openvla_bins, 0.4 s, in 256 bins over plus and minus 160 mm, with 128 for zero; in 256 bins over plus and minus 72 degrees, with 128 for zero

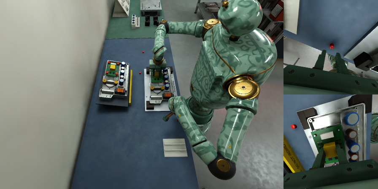R 108 -149 965, 2 55 83, 100 -1 -2, 31. L 238 141 819, 31 45 84, -27 -81 53, 29. Base. Camera 819, -1 -55 -84

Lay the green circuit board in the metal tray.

128 129 129 128 128 128 47 127 132 134 128 128 128 67 128 128 128
